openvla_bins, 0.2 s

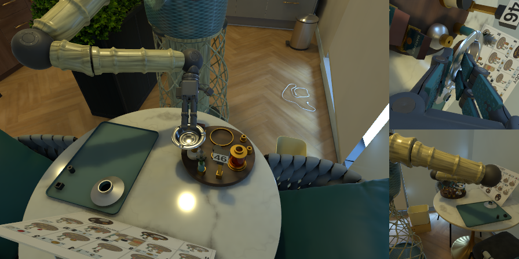R -19 -17 784, -3 99 -12, -5 -12 -99, 16. Camera 1431, -3 -69 -72

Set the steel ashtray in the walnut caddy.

159 114 141 131 128 128 19
